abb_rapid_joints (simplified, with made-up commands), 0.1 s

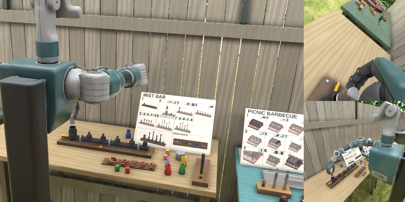R joints 87 12 -105 78 111 -41 -35, 523 164 158, 1 0 -100, -1 100 0, 15, tips 17 29 124, 25 57 125, 7 60 125, -10 43 56, -22 41 51. Torso joints 818. Base. Camera -869 -568 745, 93 20 -30, 22 -97 5
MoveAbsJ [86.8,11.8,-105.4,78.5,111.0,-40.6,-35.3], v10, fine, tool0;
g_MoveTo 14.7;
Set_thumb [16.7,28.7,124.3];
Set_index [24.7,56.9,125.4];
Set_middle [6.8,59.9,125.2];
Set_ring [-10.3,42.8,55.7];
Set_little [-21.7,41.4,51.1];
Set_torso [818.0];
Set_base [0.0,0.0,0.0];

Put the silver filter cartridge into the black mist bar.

MoveAbsJ [86.3,12.0,-105.5,78.6,110.5,-39.9,-35.5], v20, fine, tool0;
g_MoveTo 0.2;
Set_thumb [18.4,41.9,121.0];
Set_index [22.8,49.5,122.8];
Set_middle [6.3,53.4,122.4];
Set_ring [-10.7,42.4,55.9];
Set_little [-21.2,41.4,51.2];
Set_base [-0.1,-0.1,0.0];
